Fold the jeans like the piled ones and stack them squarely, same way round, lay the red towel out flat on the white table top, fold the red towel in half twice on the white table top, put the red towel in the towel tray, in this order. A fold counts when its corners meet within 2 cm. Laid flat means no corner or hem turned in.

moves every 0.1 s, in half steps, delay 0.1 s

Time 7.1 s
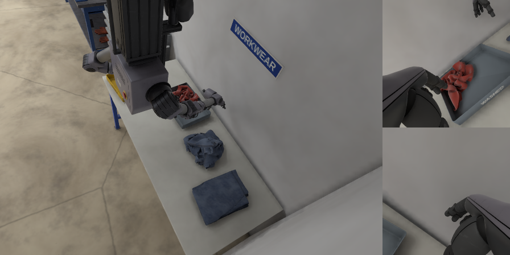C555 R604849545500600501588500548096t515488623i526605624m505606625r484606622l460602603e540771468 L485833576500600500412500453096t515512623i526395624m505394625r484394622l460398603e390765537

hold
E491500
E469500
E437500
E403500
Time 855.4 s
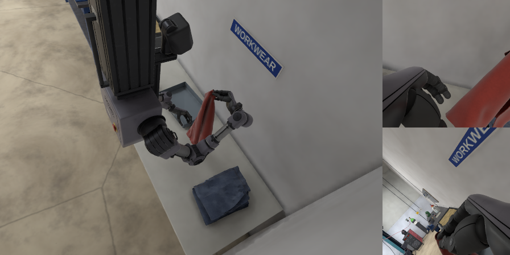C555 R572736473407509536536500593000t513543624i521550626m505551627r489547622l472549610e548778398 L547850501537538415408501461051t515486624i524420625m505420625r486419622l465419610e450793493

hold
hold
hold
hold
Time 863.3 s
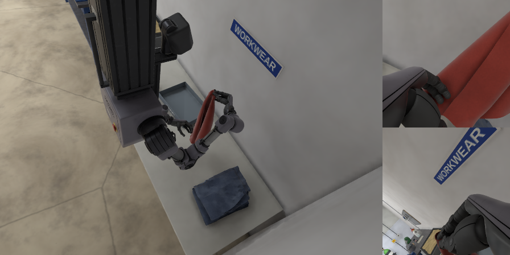C555 R573735472423509563563500577000t513543624i521550626m505551627r489547622l472549610e538785394 L550847478555526420417501444051t515486624i524420625m505420625r486419622l465419610e442795469

hold
hold
hold
hold
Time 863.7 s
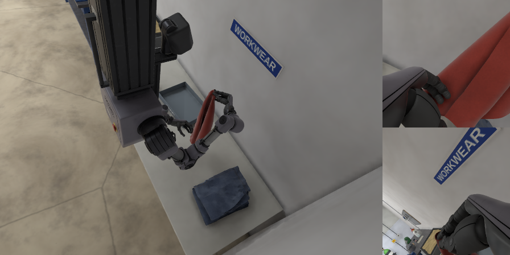C555 R573735472423509563563500577000t513543624i521550626m505551627r489547622l472549610e538785394 L550847478555526420417501444051t515486624i524420625m505420625r486419622l465419610e442795469

hold
hold
hold
hold
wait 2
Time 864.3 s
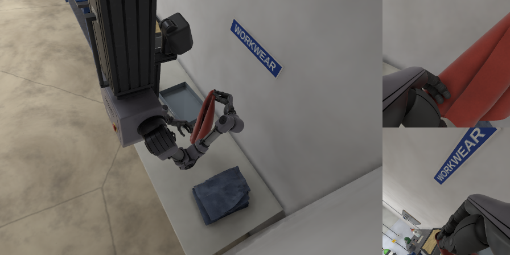C555 R573735472423509563563500577000t513543624i521550626m505551627r489547622l472549610e538785394 L550847478555526420417501444051t515486624i524420625m505420625r486419622l465419610e442795469

hold
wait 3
L511500501
L520500502
L523498499
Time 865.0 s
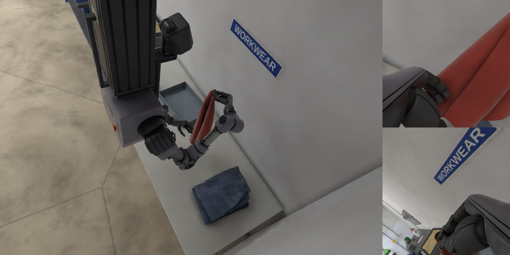C555 R573735472423509563563500577000t513543624i521550626m505551627r489547622l472549610e538785394 L551847478555526420417501444051t515486624i524420625m505420625r486419622l465419610e442795469

L521500496
L518500489
L516500484
L515500478
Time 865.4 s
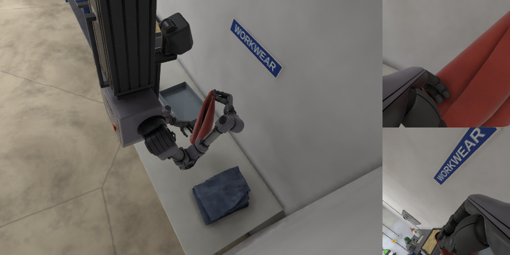C555 R573735472423509563563500577000t513543624i521550626m505551627r489547622l472549610e538785394 L556847476554526420417501444051t515486624i524420625m505420625r486419622l465419610e446795468

L515500478
L515500478
L512500479
L508500486
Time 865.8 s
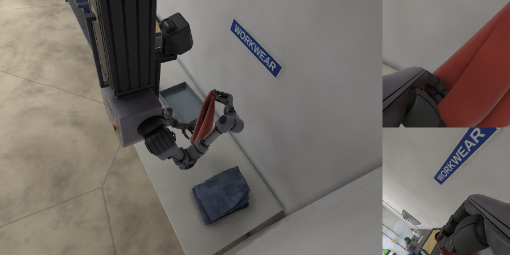C555 R573735472423509563563500577000t513543624i521550626m505551627r489547622l472549610e538785394 L558847472555526420417501444051t515486624i524420625m505420625r486419622l465419610e449795465

hold
L500500500
hold
hold
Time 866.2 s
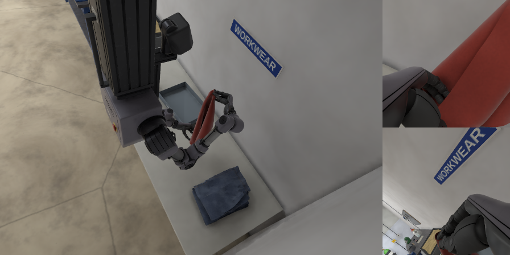C555 R573735472423509563563500577000t513543624i521550626m505551627r489547622l472549610e538785394 L559847471555526420417501444051t515486624i524420625m505420625r486419622l465419610e450795463

hold
hold
hold
hold
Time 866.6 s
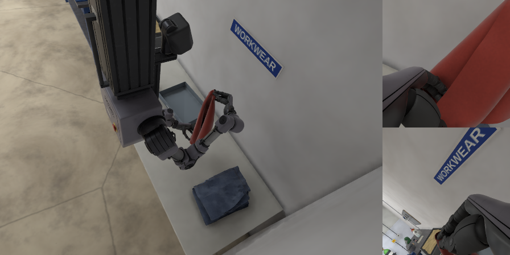C555 R573735472423509563563500577000t513543624i521550626m505551627r489547622l472549610e538785394 L559847471555526420417501444051t515486624i524420625m505420625r486419622l465419610e450795463

hold
hold
hold
hold
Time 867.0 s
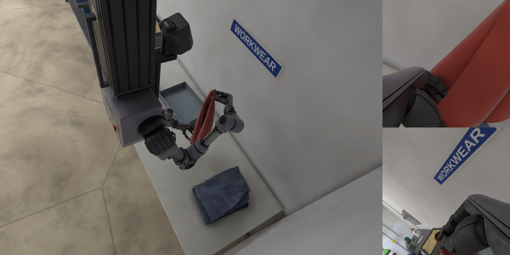C555 R573735472423509563563500577000t513543624i521550626m505551627r489547622l472549610e538785394 L559847471555526420417501444051t515486624i524420625m505420625r486419622l465419610e450795463

hold
hold
hold
hold
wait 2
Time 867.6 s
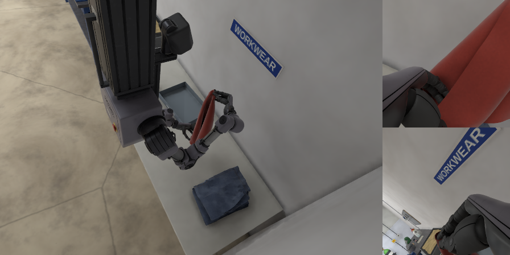C555 R573735472423509563563500577000t513543624i521550626m505551627r489547622l472549610e538785394 L559847471555526420417501444051t515486624i524420625m505420625r486419622l465419610e450795463

hold
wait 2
L498500495t500497500i500503500m500503500r500503500l500501500
L497502489t500495500i500505500m500505500r500505500l501503500
L494502485t500499500i500501500m500501500r500505500l501504500
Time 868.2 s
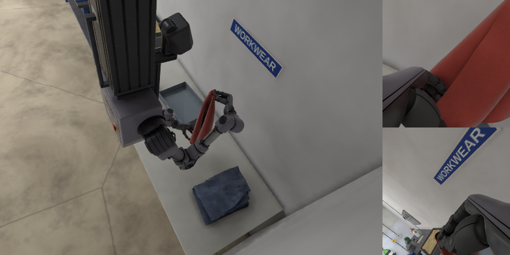C555 R573735472423509563563500577000t513543624i521550626m505551627r489547622l472549610e538785394 L559847470555526420417501444051t515486624i523420625m505420625r486420622l465419610e450795463

L496502486t501486498i499507499m500503499r501506500l501506500
L498502487t502473494i499513498m500507499l501506500
L498502487t502468491i499516497m500509498r500504500
Lt499507502i500497501m500499501r500498500l500499500
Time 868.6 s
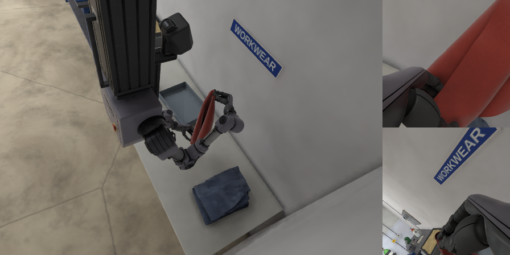C555 R573735472423509563563500577000t513543624i521550626m505551627r489547622l472549610e538785394 L558847467555526420417501444020t516465621i522432624m505427624r487427622l466426610e449795460

Lt499506503i500499501m500501500r500501500l500501500
Lt500501501i500503500m500503500r500504500l501505500
Lt499512502i500496501m500499501r500500499l500500499
Lt499507502i500497501m500499501r500501500l500499500
